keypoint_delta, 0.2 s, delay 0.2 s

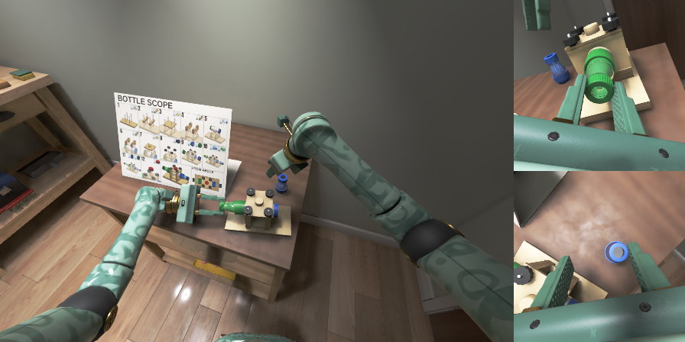R 67 430 401, -22 89 40, 79 -7 61, 64. L -108 508 314, 100 8 -5, -9 55 -83, 30. Base. Head 3 48. Camera 1333, 0 74 67, 100 0 0

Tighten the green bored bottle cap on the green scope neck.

R539562498488492509498504495 L500500500500497505499503496 B500500500
